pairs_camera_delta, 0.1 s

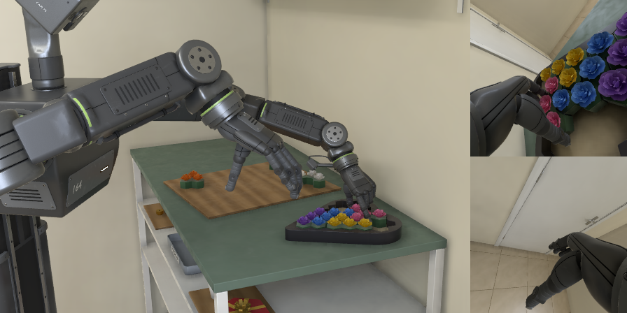R 41 45 887, 4 96 28, 97 3 -24, 81, tips 13 -10 103, 18 89 104, 3 89 105, -11 90 102, -24 88 86. L 312 141 1490, 23 91 35, -34 -26 90, 52, tips 14 5 105, 13 -83 106, 5 -38 53, -8 -35 47, -18 -35 42. Base. Camera 603, -4 -96 -28

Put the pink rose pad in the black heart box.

R: position x=+0 y=+0 z=+0 rotation rx=+0.0 ry=+0.0 rz=-0.1 | L: position x=-2 y=-22 z=-5 grip=+1 thumb thumb_x=+0 thumb_y=+0 thumb_z=+0 index index_x=+0 index_y=-4 index_z=-2 middle middle_x=+0 middle_y=+0 middle_z=+0 ring ring_x=+0 ring_y=+0 ring_z=+0 little little_x=+0 little_y=+0 little_z=+0 | base forward=+0 left=+0 turn_left=+0.0
